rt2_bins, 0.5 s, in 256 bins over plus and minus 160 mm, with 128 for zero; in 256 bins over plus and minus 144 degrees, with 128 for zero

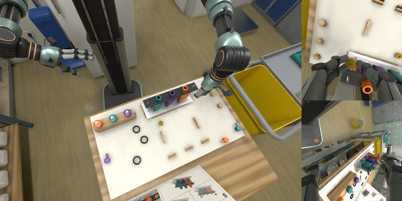R 188 -76 196, -3 76 -65, 1 65 76, 126, tips 0 -75 146, 12 74 147, -12 74 147. L 372 424 146, 0 1 -100, 46 -89 -1, 16, tips 0 17 145, 12 -15 147, -12 -16 147. Base. Camera 590 126 692, -37 11 -92, 17 98 5

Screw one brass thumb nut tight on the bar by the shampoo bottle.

0 128 128 128 128 128 128 0 128 128 128 128 128 128 128 128 128 85 106 146 128 128 147 253 128 128 128 128 128 128 128 128 128 128 128 128
